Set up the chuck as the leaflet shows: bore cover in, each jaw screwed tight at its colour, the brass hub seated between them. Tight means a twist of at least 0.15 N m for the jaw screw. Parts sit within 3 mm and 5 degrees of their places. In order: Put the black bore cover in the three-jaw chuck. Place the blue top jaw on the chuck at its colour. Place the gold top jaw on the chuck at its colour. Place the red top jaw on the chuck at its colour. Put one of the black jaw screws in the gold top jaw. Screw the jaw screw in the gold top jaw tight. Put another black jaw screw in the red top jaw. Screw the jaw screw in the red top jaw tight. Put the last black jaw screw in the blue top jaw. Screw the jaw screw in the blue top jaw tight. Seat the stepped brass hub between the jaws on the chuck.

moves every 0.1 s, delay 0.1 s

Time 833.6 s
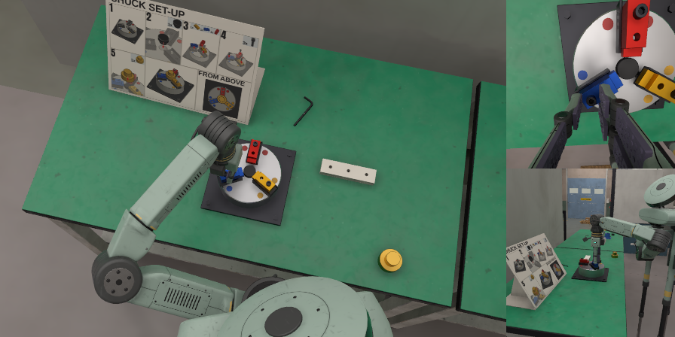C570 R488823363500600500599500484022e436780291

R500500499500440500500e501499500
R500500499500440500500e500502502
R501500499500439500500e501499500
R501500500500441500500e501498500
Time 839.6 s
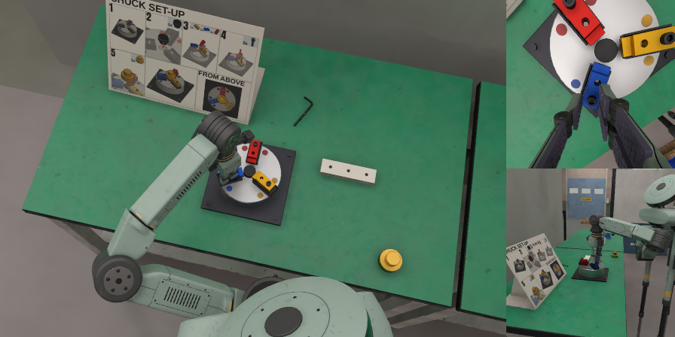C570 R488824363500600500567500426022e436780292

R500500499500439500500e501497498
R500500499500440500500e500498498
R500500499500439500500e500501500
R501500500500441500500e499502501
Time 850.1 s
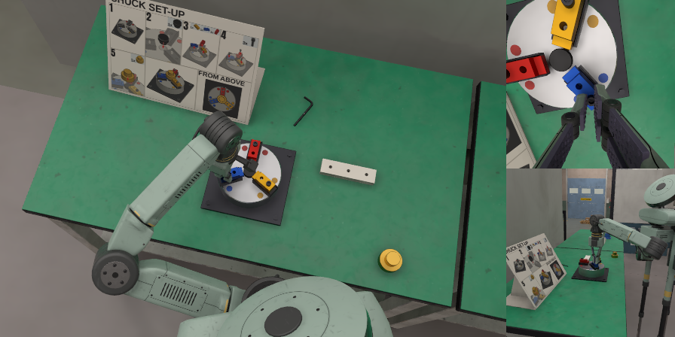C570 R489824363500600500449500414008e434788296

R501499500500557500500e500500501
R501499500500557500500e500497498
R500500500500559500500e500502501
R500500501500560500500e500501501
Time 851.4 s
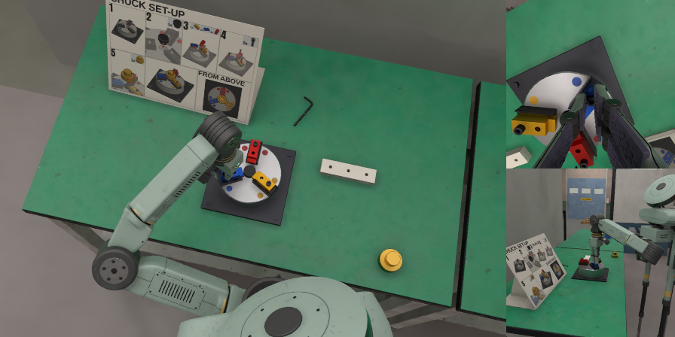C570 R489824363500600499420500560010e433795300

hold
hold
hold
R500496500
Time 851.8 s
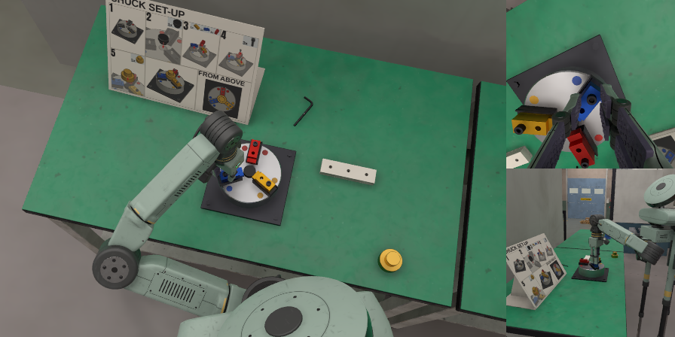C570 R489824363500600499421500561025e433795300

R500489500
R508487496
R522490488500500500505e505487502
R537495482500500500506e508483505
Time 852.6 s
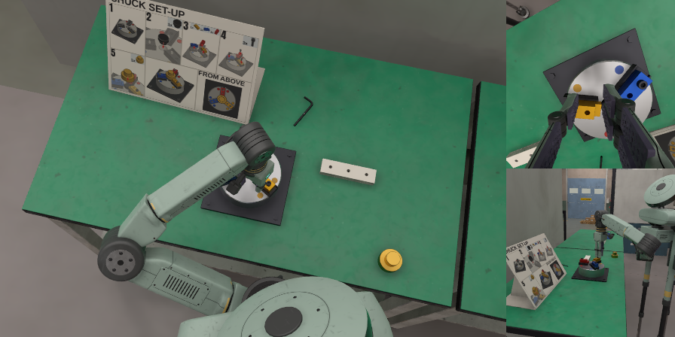C570 R509819353499600500421499561034e438784305

R555502474e522490535
R555503474499500499504e527493542
R556504472e534492545
R557506473499500499504e541499552
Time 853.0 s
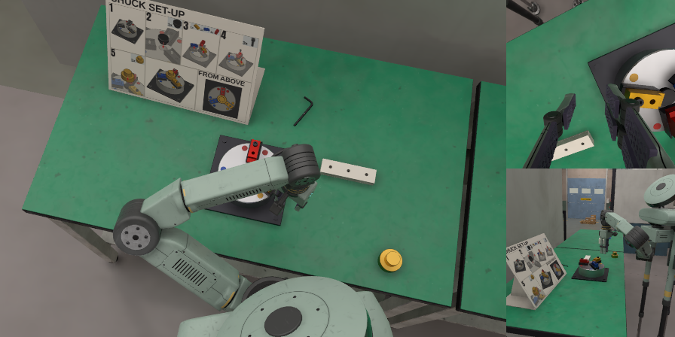C570 R532819342499600500420499560041e448778319

R556507473e549503554
R555507474500499499504e554504550
R556507473e562503547
R555506473500500499504e569509544
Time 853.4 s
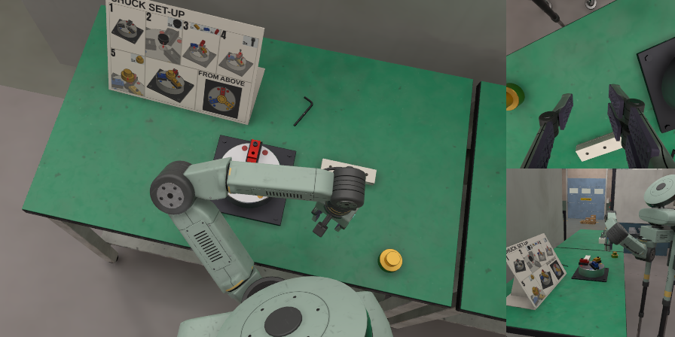C570 R556822331499600500420499560049e469777340

R556506473e571506535
R556508474499500499504e572506526
R554510474e572509519
R546514478e560508511
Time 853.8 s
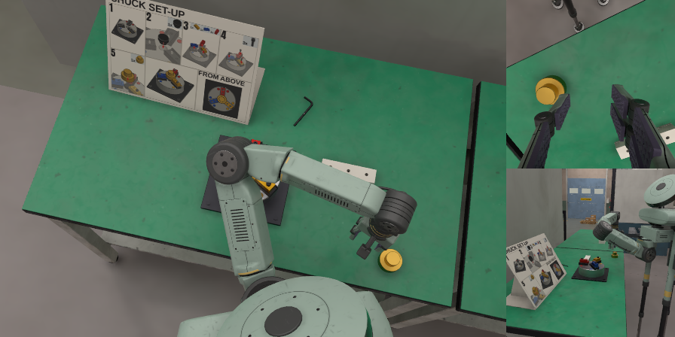C570 R580825319499600500420499560056e499779355

R536520484e547515509
R523518490e532519508
R511510495e516514505
R503502499500499499505
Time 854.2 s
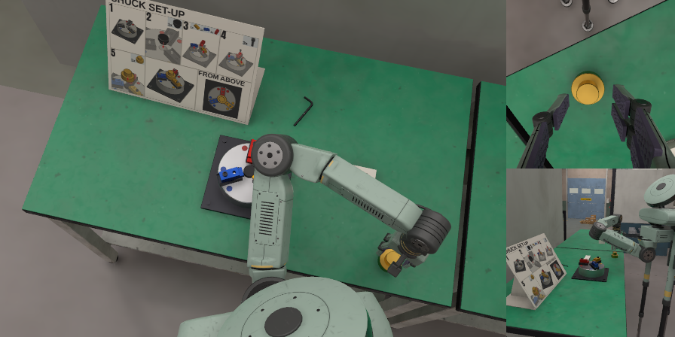C570 R595832312499600500420499560056e520784359

R500500500
hold
R500500501500500500497
R500500500
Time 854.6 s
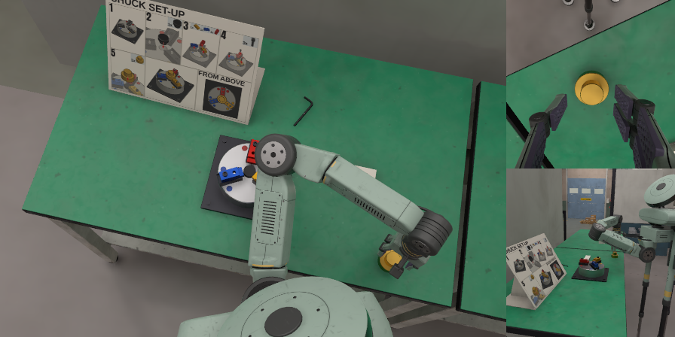C570 R596832311500600500419500559061e521785360

hold
hold
hold
R500506501
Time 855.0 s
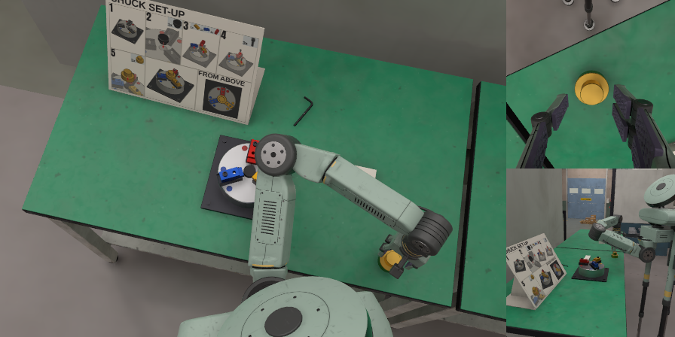C570 R596832311500600500419500559058e521785360

R500512501
R499517501
R500518501
R500514500
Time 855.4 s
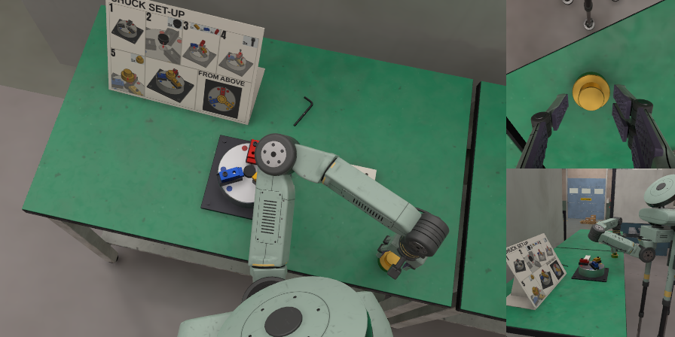C570 R596838312500600500419500559058e521787361

R500508500
R500503500
R500501500
hold
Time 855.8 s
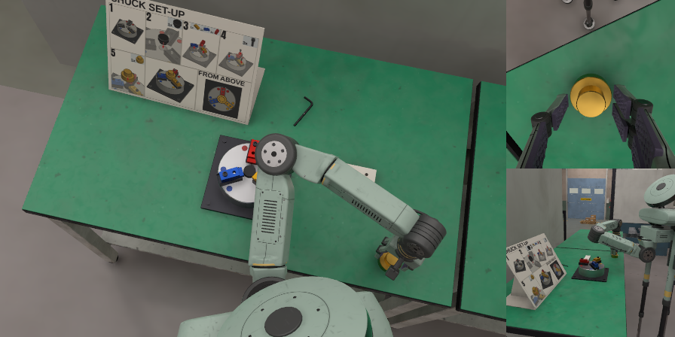C570 R596841312500600500419500559058e521789361

R500500500500500499460
R500500500500500499460
R500500500500500500460
R500500500500500501460
R500500500500500500460
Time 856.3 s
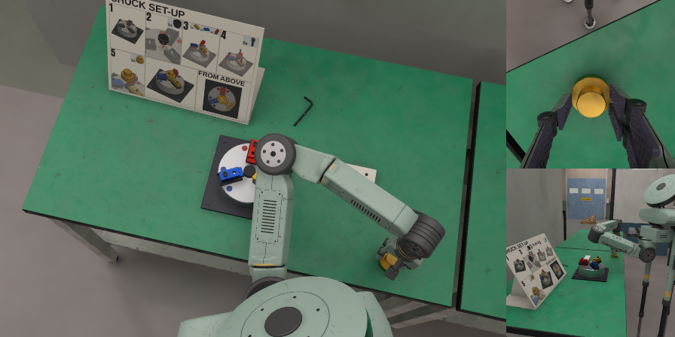C570 R596841312500600500419500559045e521789361

R500500500500500500463
hold
hold
hold
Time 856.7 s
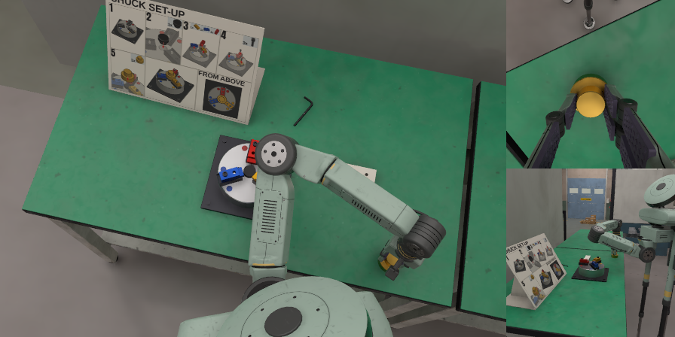C570 R596841312500600500419500559035e521789361

hold
R500494500
R500484500
R500472500
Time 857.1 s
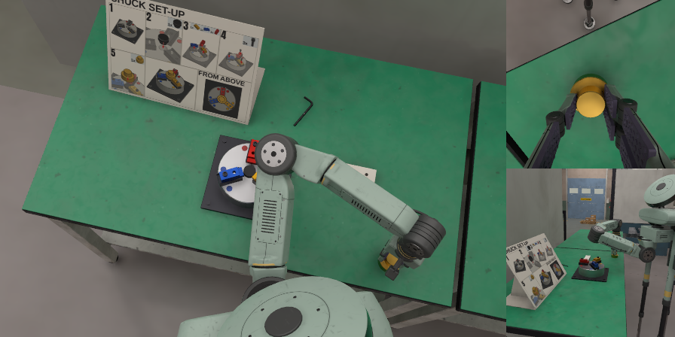C570 R596841312500600500419500559035e521789361

R500462499
R500468500
R500484500
R500496500
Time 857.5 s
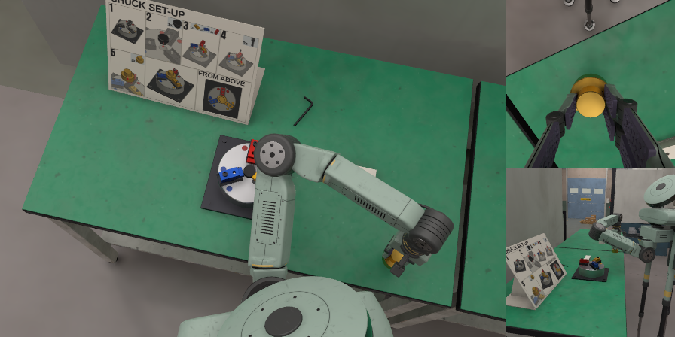C570 R596828312500600500419500559035e521784359

hold
hold
R485493509
R469488520500499500500
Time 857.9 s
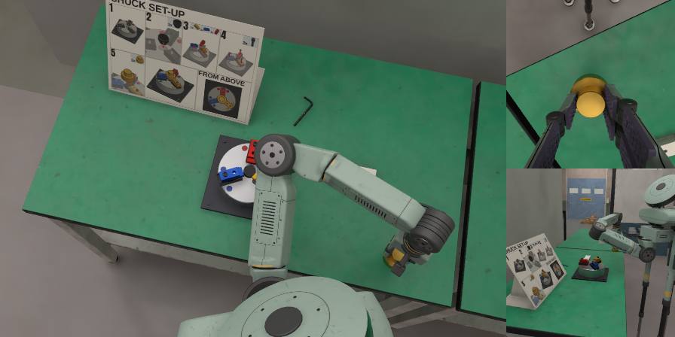C570 R596828312500600500419500559035e521784359

R455485528500498500500
R450484530500497500500
R447482532500497500500e433503488
R447482533500497500500e432497479
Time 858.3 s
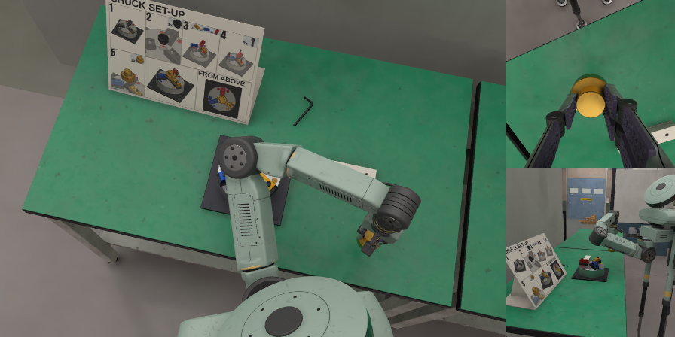C570 R576822324501600500418501557035e501788360

R447482533501497501500e433491470
R448482532e437488463
R447481533500497501500e442491460
R446482533e448492457
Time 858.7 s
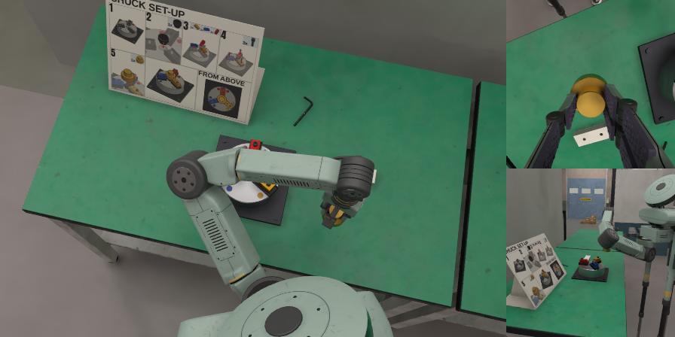C570 R554815338501600500416500554035e473786348

R448485532500497501500e456492457
R446486533501497501500e461492456
R447490533501497500500e468499462
R446494534501497500500e474499464
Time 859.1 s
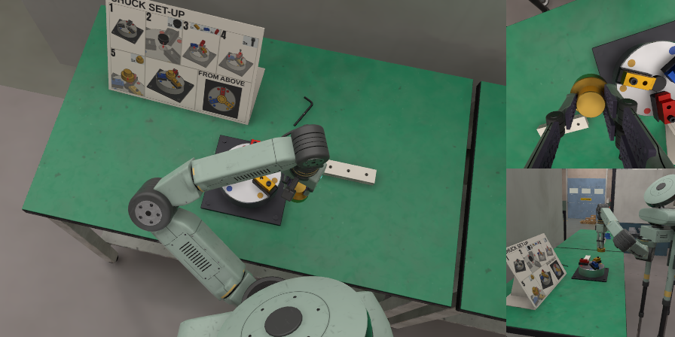C570 R531810352501600500414501550035e453784330

R445497534500497501500e478501468
R448499532500497501500e483507478
R460510525e486510484
R476519516501498501500e490502483
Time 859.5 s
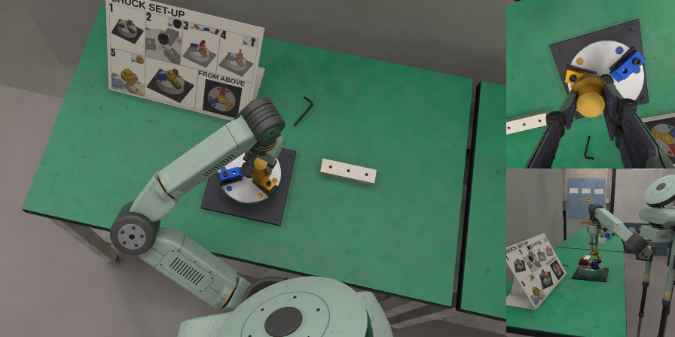C570 R509810365501600500412501547035e443786317

R488514508e495496487
Re499496495
R501498500500500500500
hold
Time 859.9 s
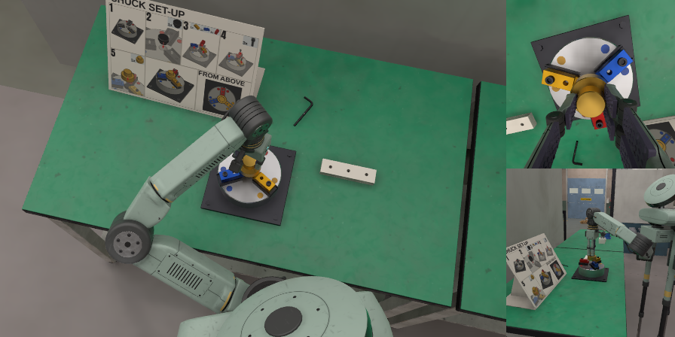C570 R504815368500600500411500545035e441786313

hold
R500498500
R500500500
R500502499
R500504499
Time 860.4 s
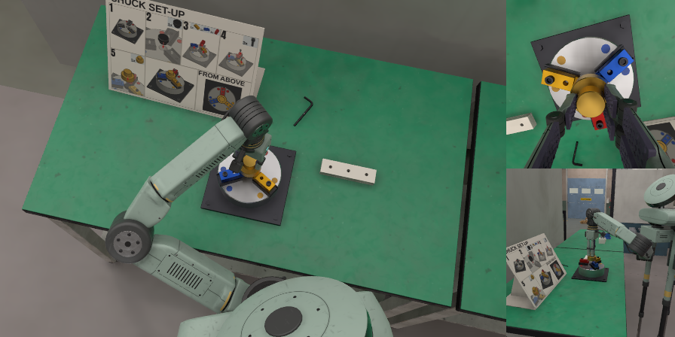C570 R505816368500600500411500545035e441787313

R500504500
R500503500
R500502500
R500501500
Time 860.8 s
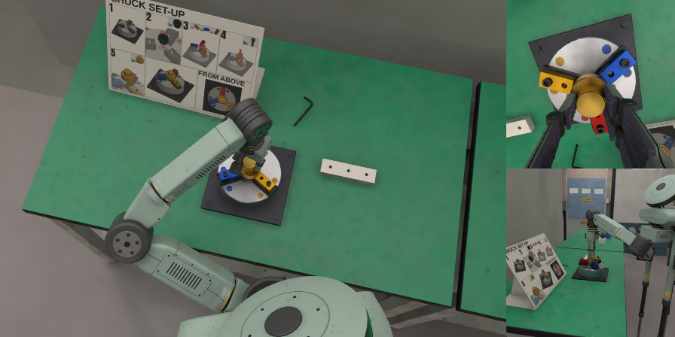C570 R504819368500600500411500545035e440788313

R501500500
hold
hold
R500501500500500500515
R500501500500500499514
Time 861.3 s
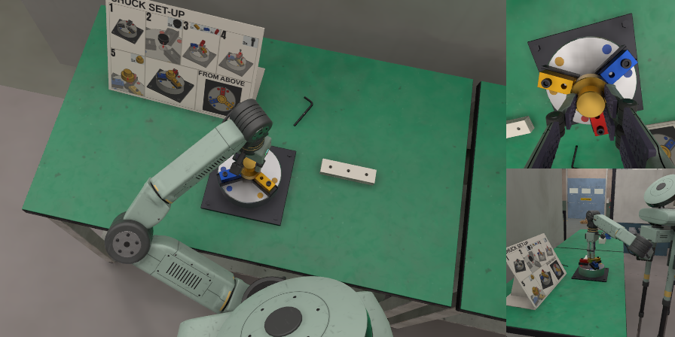C570 R505819368500600500411500545035e440788313

hold
R500500500
hold
hold
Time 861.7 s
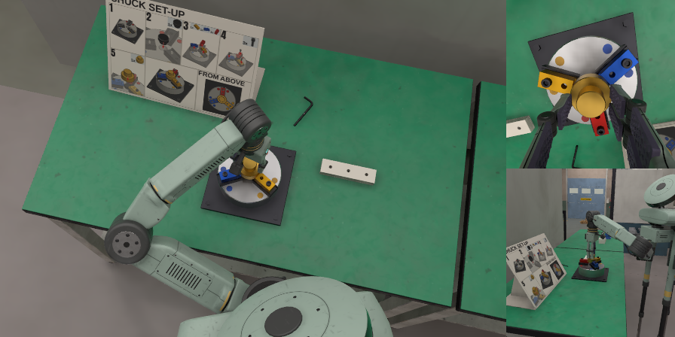C570 R505819368501600500411501545049e440789313

R500494500
R500482500
R500473497500500501506e506484498
R499468493e506482495
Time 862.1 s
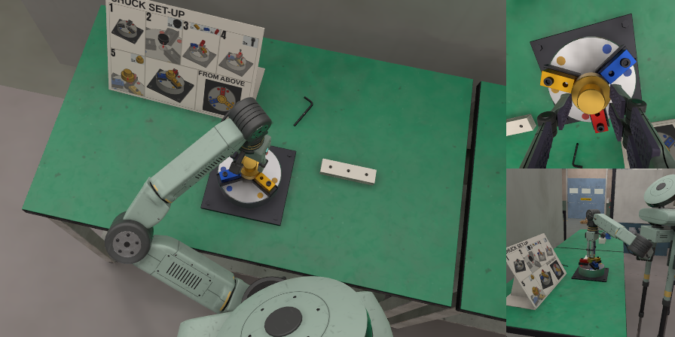C570 R505816368501600500411501545049e440787313

R498470488500500500519e503485491
R496476483e499490488
R495482480500500500520e497493486
R496486478
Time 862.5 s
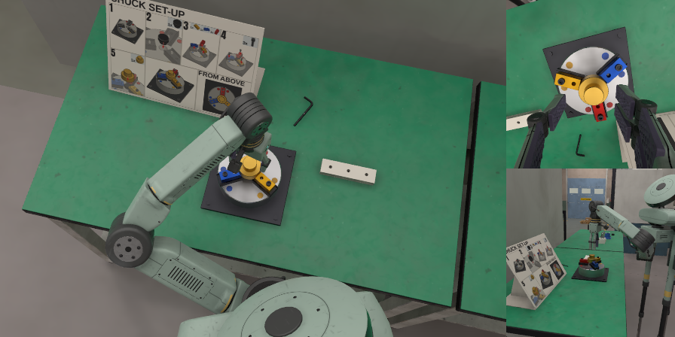C570 R504804363500600500411500545068e442781309

R497490482
hold
hold
hold
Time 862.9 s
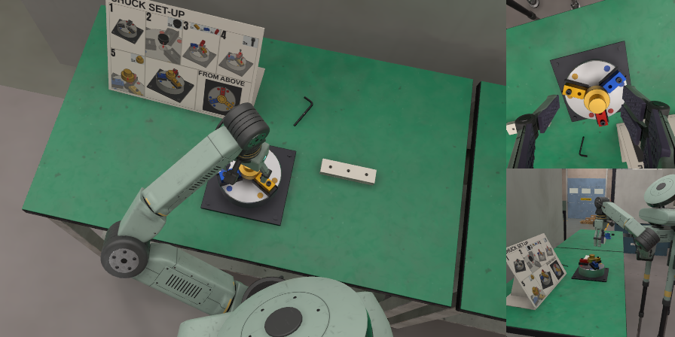C570 R502799356500600501411500545080e440780305

hold
hold
hold
hold
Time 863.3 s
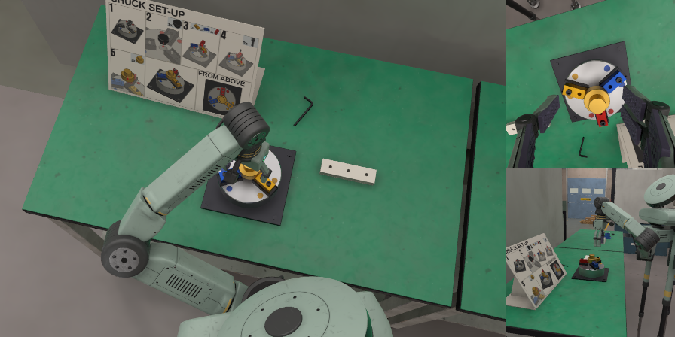C570 R502799356500600500411500545080e440780305

hold
hold
hold
hold
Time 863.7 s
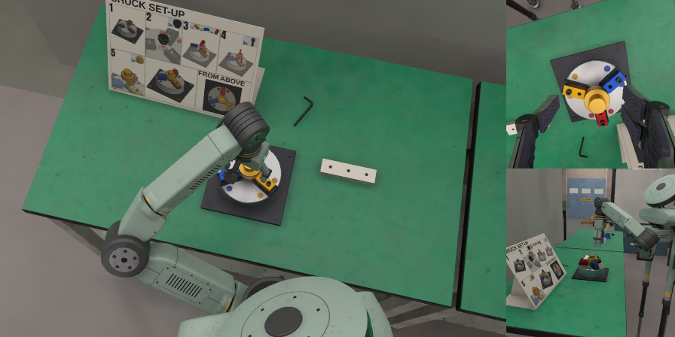C570 R502799356500600500411500545080e440780305

done
